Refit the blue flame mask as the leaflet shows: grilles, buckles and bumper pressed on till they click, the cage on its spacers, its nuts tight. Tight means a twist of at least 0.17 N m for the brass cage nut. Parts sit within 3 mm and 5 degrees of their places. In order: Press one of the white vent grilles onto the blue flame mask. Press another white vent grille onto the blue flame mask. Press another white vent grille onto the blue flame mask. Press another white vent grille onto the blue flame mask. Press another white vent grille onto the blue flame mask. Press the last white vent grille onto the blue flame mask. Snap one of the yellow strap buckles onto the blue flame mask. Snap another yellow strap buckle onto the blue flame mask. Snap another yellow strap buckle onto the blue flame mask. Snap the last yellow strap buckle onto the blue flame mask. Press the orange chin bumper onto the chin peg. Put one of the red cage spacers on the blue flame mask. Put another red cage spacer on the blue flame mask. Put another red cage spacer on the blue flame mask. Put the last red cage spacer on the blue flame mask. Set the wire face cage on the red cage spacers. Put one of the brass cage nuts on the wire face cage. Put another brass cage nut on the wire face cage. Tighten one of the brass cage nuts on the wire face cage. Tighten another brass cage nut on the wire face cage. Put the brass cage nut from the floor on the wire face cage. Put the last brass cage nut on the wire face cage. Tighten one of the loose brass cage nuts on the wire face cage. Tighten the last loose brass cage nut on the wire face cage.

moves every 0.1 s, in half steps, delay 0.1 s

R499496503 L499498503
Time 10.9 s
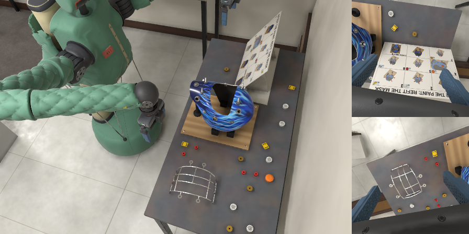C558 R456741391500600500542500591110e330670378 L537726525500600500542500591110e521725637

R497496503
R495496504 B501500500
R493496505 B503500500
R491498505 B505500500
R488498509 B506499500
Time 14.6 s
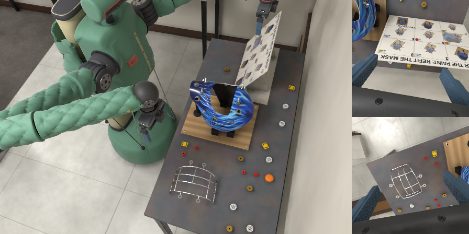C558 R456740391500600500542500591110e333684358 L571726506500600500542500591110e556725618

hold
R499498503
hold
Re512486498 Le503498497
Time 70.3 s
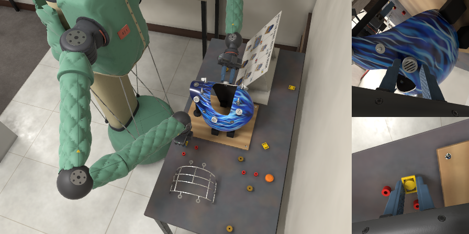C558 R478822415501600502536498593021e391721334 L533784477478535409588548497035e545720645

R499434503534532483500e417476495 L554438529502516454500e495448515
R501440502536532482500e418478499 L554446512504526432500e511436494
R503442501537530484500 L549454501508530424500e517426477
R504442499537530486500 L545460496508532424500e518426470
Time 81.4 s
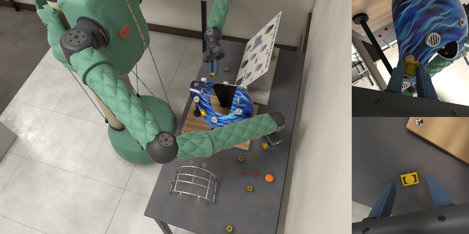C558 R575822408500600500463500593054e462727365 L518780484496530405571434476021e546706645

hold
hold
hold
hold
R499496496 L497496497
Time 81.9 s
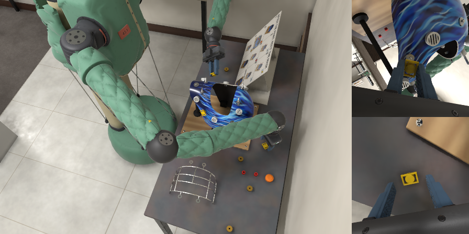C558 R575822408500600500463500593054e463726365 L518779484496530405571434476021e546706645

L496496495
R497496497
hold
hold
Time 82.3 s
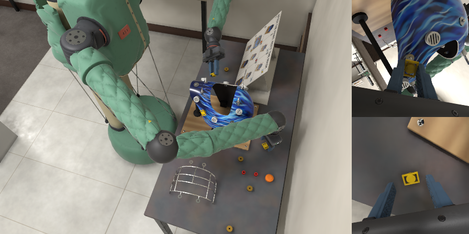C558 R575822408500600500463500593054e463726364 L518779483496530405571434476021e547706644

hold
L496504478
L496512461501500502500
L495512459
L496506472
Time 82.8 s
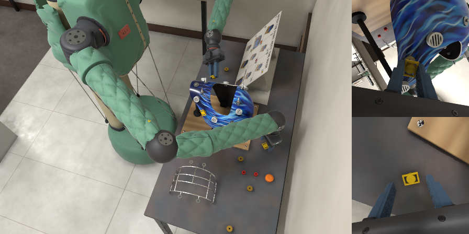C558 R575822408500600500463500593054e462726364 L518781479496531405572435476021e550707639

L497502480
L496502482
hold
hold
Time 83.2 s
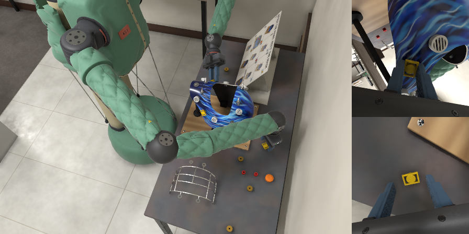C558 R575822408500600500463500593054e463726364 L517782475496531405572435476021e552707634

hold
hold
R496514500 L497500493
R496528501 L498498494
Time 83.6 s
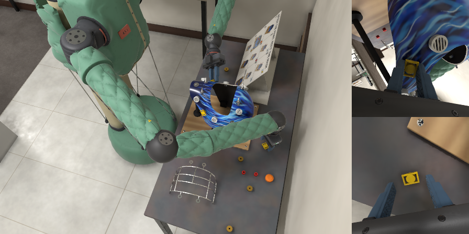C558 R575822408500600500463500593054e463726364 L517782475496531405572435476021e552708634

R496528501
R496516501500500500460 L496498495501500497514
R496506501499500498460 L496498495499500498509
R498498501499500498460
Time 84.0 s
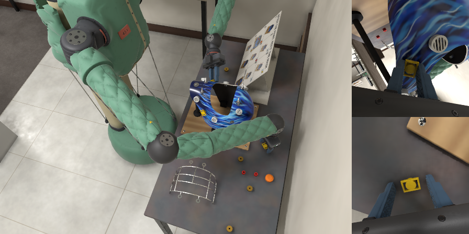C558 R575827408500600500463500593048e463729365 L517782475496531405572435476021e552707634

R498496501500500500471
R497492499 L498496501
R496472500502502499500 L499492515e493500515
R491448499504506500500 L499488532503502501512
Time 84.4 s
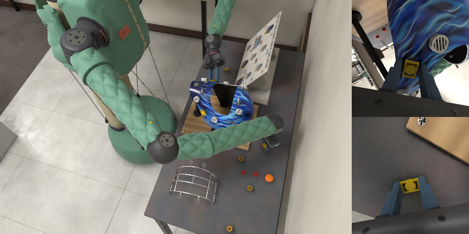C558 R575827408500600500463500593029e463729365 L517782474496531405572434476030e552708634

R482436498516516503500 L500490551506504504500
R474440495529528504500e470504477 L502498561512508508524
R472444493535536508500e466510477 L504510550520514514500
R469452490538536509500e464516477 L506520534527518520500
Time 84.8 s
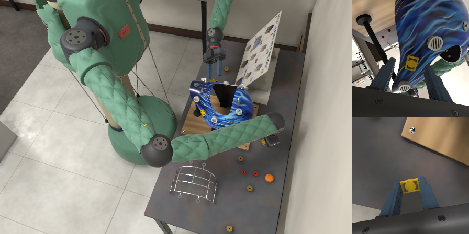C558 R572816408499599511474489596029e457726360 L518781485492535406573438471054e546705645

R465462492537536512500 L508526521528520524500
R462464491535534514500 L508530516528520524500
R459464494536532516500 L508532514526520524500
R457462495537532518500 L507534512526522524500
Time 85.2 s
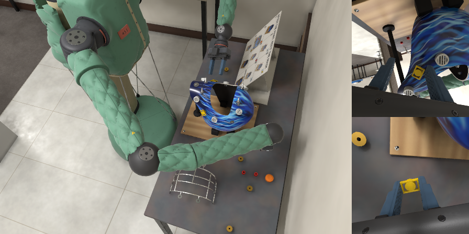C558 R566808406498594534499466594029e446728354 L520786490476547415576455453054e546698646

R457462495536530521500 L506538511527522522500
R459464492534530523500 L508542510528522517500
R457466493533528526500e472518489 L511552513530522510500e535506435
R457464495534526528500e473516491 L513558518529522504500e529516442
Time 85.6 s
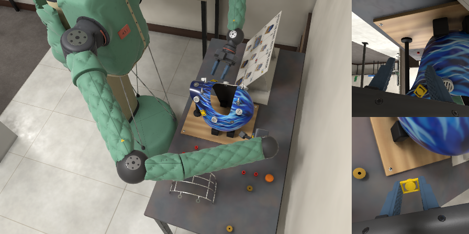C558 R557799405496579561530443576029e436732349 L522796493452558434572482433054e551696637

R457462495535526530500e474520493 L507560536529520493500e520512456
R457462495535522530500e474522495 L498554550528518483500e514506474
R456462495535520532500e475522497 L494558541524514485500e510524477
R456464497534520534500e478522498 L493562522517510489500e512548474
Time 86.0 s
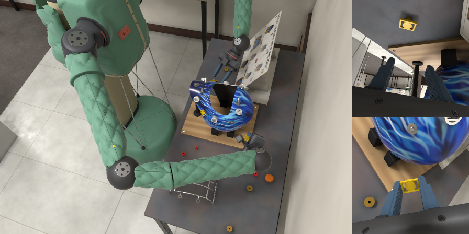C558 R548792404494560579556436553029e427734345 L524809500446572455560496420054e554697629

R460466502534518534500e480522499 L497550508511506494500e506558483
R460470508534514534500 L501534504e500556496
R464476522528510530500e482536504 L501516502
R468484535522508524500e487550511
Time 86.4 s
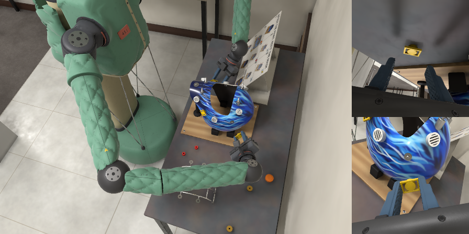C558 R539785404494537593577443528029e418737343 L524820503448578465556500417054e555707628

R479490536514504514500e495550515 L498496501500500500500
R488500530507502506500e504546516
R496500518e509532514
hold
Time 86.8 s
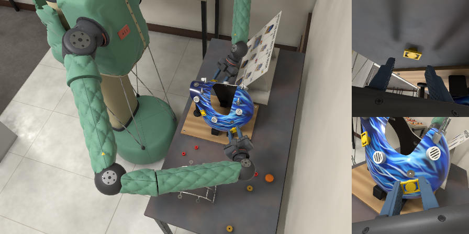C558 R534783410493525596584450519029e414746344 L524821503448578465556500417054e555708628

R499498503500500500500
hold
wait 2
L499496503
R499496503 L500496504
